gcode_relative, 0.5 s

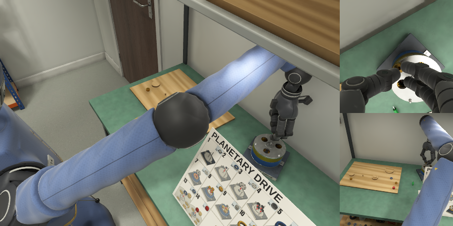R 930 -392 119, 0 0 -100, -46 -89 0, 2, tips 0 -4 174, 15 17 175, -15 24 178. Base. Camera 293 -747 844, 34 62 -71, 87 -49 -2

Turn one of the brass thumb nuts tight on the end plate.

G91 G1 X6.0 Y0.9 Z0.1 A0.3 B-0.2 C-52.8 S0.0
